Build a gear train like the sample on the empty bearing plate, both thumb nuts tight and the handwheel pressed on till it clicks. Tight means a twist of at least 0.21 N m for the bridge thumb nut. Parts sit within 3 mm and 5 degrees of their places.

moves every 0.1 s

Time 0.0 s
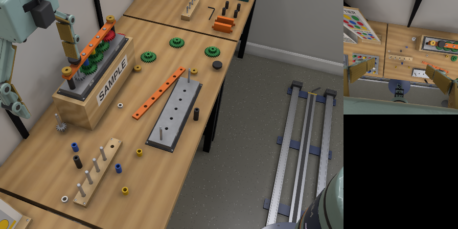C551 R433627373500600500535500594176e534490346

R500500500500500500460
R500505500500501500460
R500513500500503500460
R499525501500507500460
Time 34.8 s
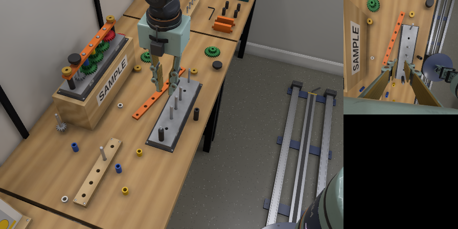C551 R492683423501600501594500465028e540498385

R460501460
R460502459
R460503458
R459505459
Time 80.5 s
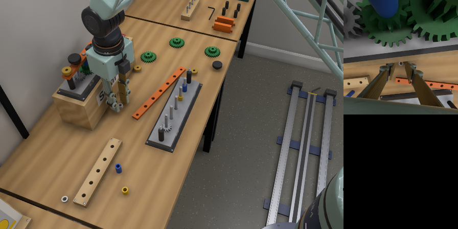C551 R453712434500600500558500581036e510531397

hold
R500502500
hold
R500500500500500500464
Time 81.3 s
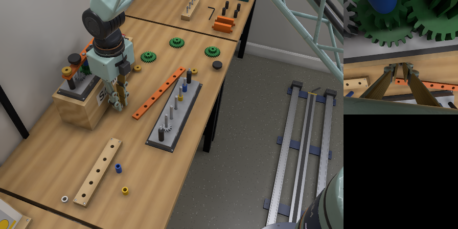C551 R453713434500600500558500581017e509532397

hold
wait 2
R500491500
R500479500
R500464500
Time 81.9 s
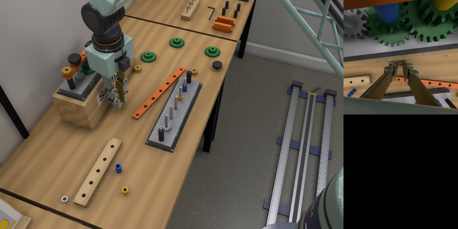C551 R453707434499600500558500581017e511529396

R500456500
R501453500
R504455499500503499500
R515463498499512499500
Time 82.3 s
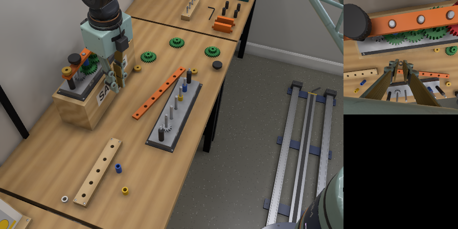C551 R454688434499600501561500579017e520516390

R528471496499522499500
R541482495499530499500
R548489494499536499500
R551496494499538499500
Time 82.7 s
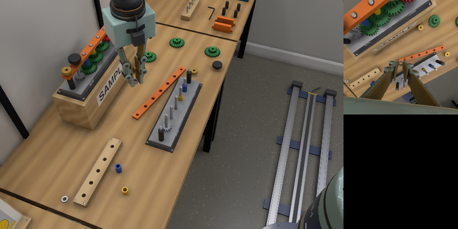C551 R472680432498600501590502543017e532505387

R551500494499539498500
R551506494499539498500
R550509494499538498500
R546515494499534498500
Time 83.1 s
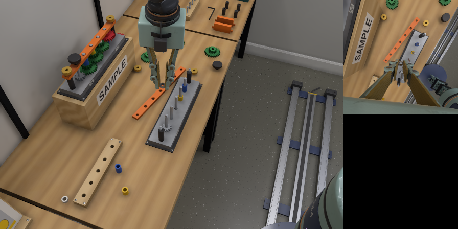C551 R494683429498600500599502486017e542499388

R537518495499528498500
R522519497499517498500
R510516498500507498500
R502510499
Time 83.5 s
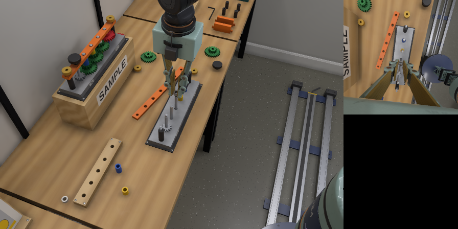C551 R502690428500600500594500465017e543500392

hold
R500500500500500500500
hold
hold
